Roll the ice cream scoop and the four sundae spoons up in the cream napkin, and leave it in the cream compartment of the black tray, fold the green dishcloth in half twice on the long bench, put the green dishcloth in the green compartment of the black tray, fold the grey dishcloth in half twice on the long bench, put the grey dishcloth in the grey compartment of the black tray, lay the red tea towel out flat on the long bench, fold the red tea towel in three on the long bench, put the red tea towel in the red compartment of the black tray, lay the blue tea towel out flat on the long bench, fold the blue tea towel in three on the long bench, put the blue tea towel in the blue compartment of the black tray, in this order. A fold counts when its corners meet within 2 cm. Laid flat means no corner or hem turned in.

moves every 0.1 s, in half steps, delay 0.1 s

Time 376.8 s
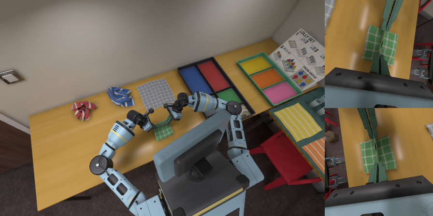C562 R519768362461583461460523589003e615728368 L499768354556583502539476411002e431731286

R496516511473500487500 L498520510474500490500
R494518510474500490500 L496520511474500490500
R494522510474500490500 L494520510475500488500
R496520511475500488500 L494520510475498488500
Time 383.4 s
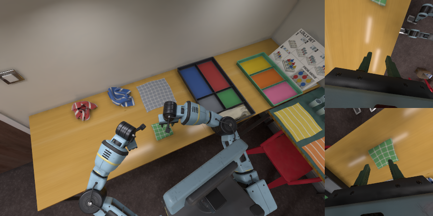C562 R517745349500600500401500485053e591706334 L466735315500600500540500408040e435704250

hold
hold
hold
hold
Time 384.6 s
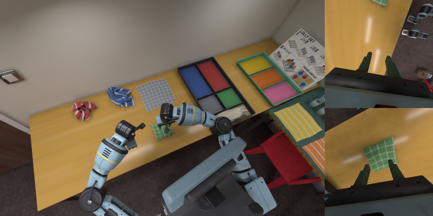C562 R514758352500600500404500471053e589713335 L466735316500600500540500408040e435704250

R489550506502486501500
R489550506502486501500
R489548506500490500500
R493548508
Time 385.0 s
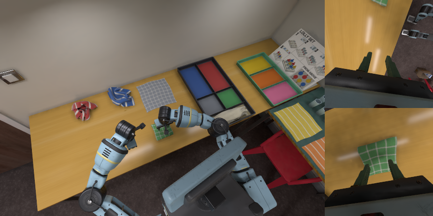C562 R512769353500600500408500461053e587718335 L466735316500600500540500408040e435704250

R496542505
R499532502
R500516500
hold
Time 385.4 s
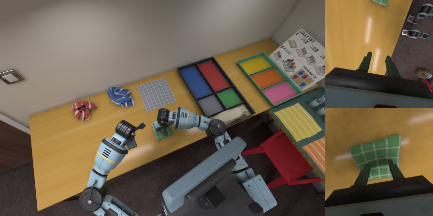C562 R511778354500600500409500460053e585723335 L466735316500600500540500408040e435704250

hold
hold
R500502500
R500504500
R500506500
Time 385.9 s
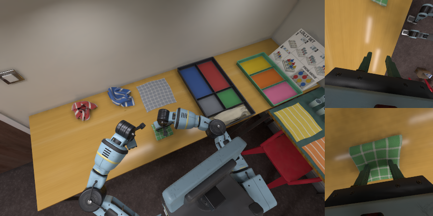C562 R511778354500600500409500460053e585724335 L466735316500600500540500408040e435704250

R502504501
R503506497500504500500
R505506493500512500500
R509504488500520500500
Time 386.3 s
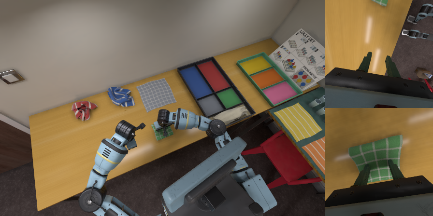C562 R511779354500600500408500462053e586724336 L466735316500600500540500408040e435704250

R512504485500526500500
R513504484500528500500
R513504484499528497500
R513504484499528497500
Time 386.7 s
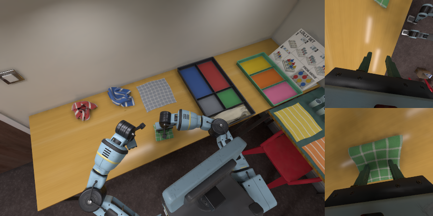C562 R513779351499600500402499480053e589724337 L466735316500600500540500408040e435704250

R514504482498528499500
R515504482500528500500
R515506484501528498500
R513504484499528497500
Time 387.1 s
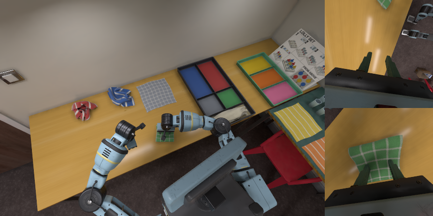C562 R516779347499600501400499500053e593724338 L466735316500600500540500408040e435704250

R514504482498528499500
R514506482498528499500
R513506484498528499500
R513504484499528497500
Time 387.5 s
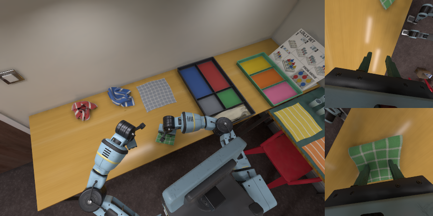C562 R518779344499600500402499521053e596724339 L466735316500600500540500408040e435704250

R514504482499528497500
R514506482500528500500
R514506482500528500500
R513504484499528497500
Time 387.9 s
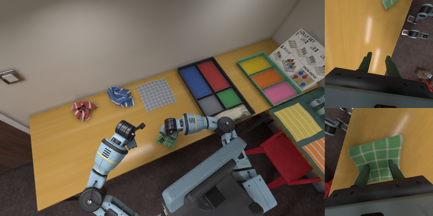C562 R521779340499600501409498541053e598723340 L466735316500600500540500408040e435704250

R513504484499528497500
R514506482498528499500
R515506482498530499500
R515504482498530499500
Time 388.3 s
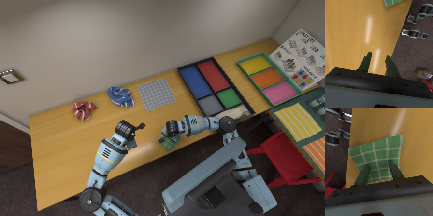C562 R523779337499600501419499559053e601723340 L466735316500600500540500408040e435704250

R513504484498528499500
R513506484499528497500
R514506482499528497500
R514504482498528499500
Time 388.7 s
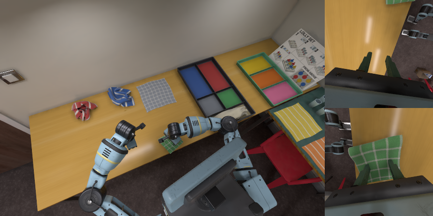C562 R526779333499600501433499575053e603723341 L466735316500600500540500408040e435704250

R514504482498528499500
R514506482498528499500
R513506484499528497500
R511504487499524497500
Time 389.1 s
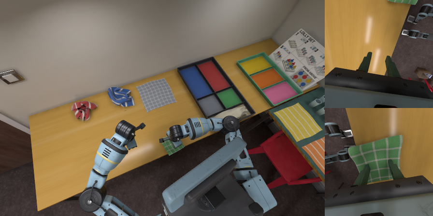C562 R529779330499600500450499587053e605723341 L466735316500600500540500408040e435704250

R508504490498516499500
R505504493498508499500
hold
hold
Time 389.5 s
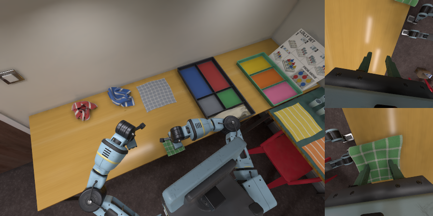C562 R530779328499600500459499591053e606723341 L466735316500600500540500408040e435704250

hold
R503496497502502501500
R503486493506502502500
R506478485511500504500
R509476478517500507500
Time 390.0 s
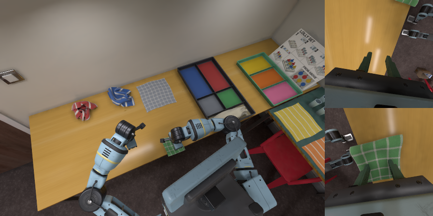C562 R530778327499600502460497591053e607722341 L466735316500600500540500408040e435704250

R513484471521500508500
R517492466522500509500
R516502465522500509500
R513510471524500511500
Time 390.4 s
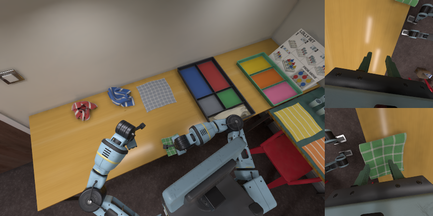C562 R533774321493598517460481590053e608717341 L466735316500600500540500408040e435704250

R507522481525500512500
R503534493524500509500
R497530507526500510500e480502496
R493520519527500513500e484500496
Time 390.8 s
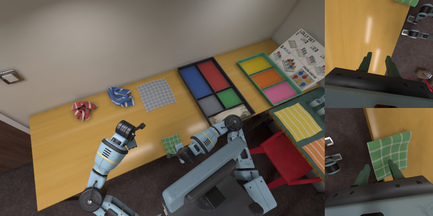C562 R535779317485593535462462585053e606718341 L466735316500600500540500408040e435704250

R493508519524500511500
R494502515517500507497
R496494509
R498484506502500501496
